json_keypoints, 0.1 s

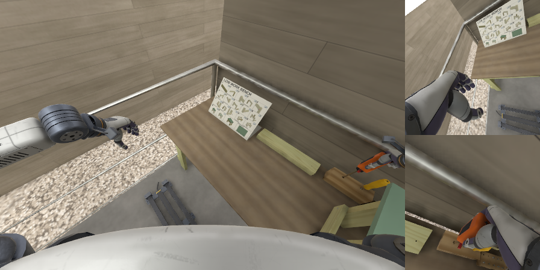R 410 -789 238, 9 6 -99, 56 -83 0, 37, tips 14 19 128, 20 72 129, 1 71 131, -10 43 56, -22 42 51. L 442 285 384, 0 0 -100, -97 26 0, 54, tips 15 -13 125, 21 -81 126, 4 -82 125, -13 -81 122, -27 -84 109. Base. Head 0 52. Camera 126 -1 817, 62 0 -79, 0 -100 0
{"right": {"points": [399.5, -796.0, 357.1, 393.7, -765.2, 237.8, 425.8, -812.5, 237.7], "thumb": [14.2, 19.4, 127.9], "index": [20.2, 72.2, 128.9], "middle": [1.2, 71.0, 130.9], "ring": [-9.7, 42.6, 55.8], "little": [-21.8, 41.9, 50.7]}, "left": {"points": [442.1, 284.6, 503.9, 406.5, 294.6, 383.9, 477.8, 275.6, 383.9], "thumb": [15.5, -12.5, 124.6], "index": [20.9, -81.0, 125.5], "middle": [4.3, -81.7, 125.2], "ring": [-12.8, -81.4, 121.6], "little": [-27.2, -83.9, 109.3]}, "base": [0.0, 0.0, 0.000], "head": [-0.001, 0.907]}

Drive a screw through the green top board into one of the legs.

{"right": {"points": [398.5, -794.1, 366.2, 397.0, -770.6, 246.7, 420.6, -805.4, 246.9], "thumb": [13.8, 37.1, 126.0], "index": [20.2, 63.4, 127.9], "middle": [2.0, 60.8, 128.6], "ring": [-9.8, 42.9, 55.6], "little": [-21.5, 41.9, 50.7]}, "left": {"points": [441.8, 285.1, 503.8, 406.3, 295.0, 383.8, 477.4, 276.1, 383.9], "thumb": [16.1, -12.4, 124.7], "index": [21.7, -80.5, 125.6], "ring": [-12.8, -81.3, 121.6], "little": [-27.3, -83.8, 109.4]}, "head": [-0.003, 0.907]}
